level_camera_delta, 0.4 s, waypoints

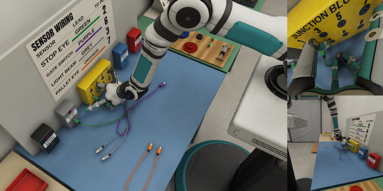R -185 914 646, -61 69 38, 65 71 -26, 47, tips 0 -31 147, 112 -36 130, 18 25 147, -19 25 147, -113 -37 129. Base. Camera 958, -1 82 58, 100 1 0

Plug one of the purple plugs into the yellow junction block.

R501510501500501500501t500500500i500500500m500500500r501501500l500500500 B500500500
